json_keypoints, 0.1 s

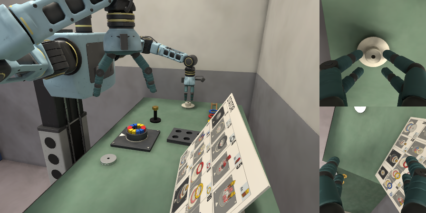R 341 -303 321, 0 0 -100, 88 47 0, 112, tips 19 -66 131, 19 66 131, -19 66 131, -19 -66 131. L 425 463 62, 0 0 -100, 10 -99 0, 33, tips 19 25 130, 19 -25 131, -19 -25 131, -19 25 131. Base. Camera 538 -751 451, -22 91 -35, 97 24 0
{"right": {"points": [341.4, -303.0, 440.8, 283.3, -334.1, 320.9, 399.5, -272.2, 320.8], "thumb": [18.6, -65.9, 131.1], "index": [18.6, 65.8, 131.2], "middle": [-18.6, 65.8, 131.2], "ring": [-18.6, -65.8, 131.2]}, "left": {"points": [424.6, 463.3, 182.1, 427.4, 436.8, 62.1, 421.9, 489.9, 62.1], "thumb": [19.1, 24.9, 130.5], "index": [18.6, -24.8, 130.9], "middle": [-18.6, -25.2, 130.8], "ring": [-18.6, 24.9, 131.1]}, "base": [0.0, 0.0, 0.000]}

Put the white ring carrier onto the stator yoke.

{"right": {"points": [341.4, -303.0, 440.9, 283.3, -334.1, 320.9, 399.5, -272.1, 320.9], "thumb": [18.6, -65.8, 131.2], "index": [18.6, 65.7, 131.2], "middle": [-18.6, 65.7, 131.2], "ring": [-18.6, -65.7, 131.2]}, "left": {"points": [425.5, 461.6, 180.4, 427.7, 435.0, 60.4, 422.7, 488.1, 60.4], "index": [18.6, -24.9, 130.8], "middle": [-18.6, -24.5, 130.4], "ring": [-18.6, 24.6, 130.6]}}
